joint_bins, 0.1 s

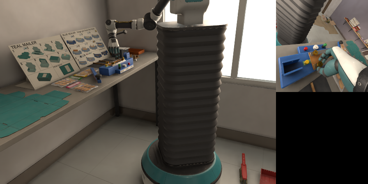R joints 21 37 67 70 -102 -104, 390 -419 868, 1 0 -100, -8 100 0, 21, tips 15 28 125, 24 65 126, 7 65 125, -10 40 66, -21 39 60. Torso joints 461. Base. Camera 406 1292 1277, -9 -92 -38, -99 11 -5

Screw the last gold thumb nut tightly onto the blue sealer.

118 133 139 137 142 148 53 127 129 128 128 127 128 128 127 128 128 128 128 128 128 128 128 128 128 128
